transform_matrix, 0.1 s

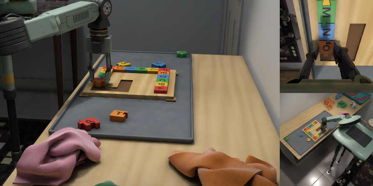R 522 -29 51, 0 0 -100, 100 1 0, 42. Base. Camera 826 -1457 517, -11 93 -34, 99 12 1
matrix: -0.012 1.000 0.000 0.522 1.000 0.012 0.003 -0.029 0.003 0.000 -1.000 0.051; gripper: 0.042
base: 0.000 0.000 0.000

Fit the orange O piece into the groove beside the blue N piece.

matrix: -0.012 1.000 0.001 0.522 1.000 0.012 0.004 -0.030 0.004 0.001 -1.000 0.045; gripper: 0.033
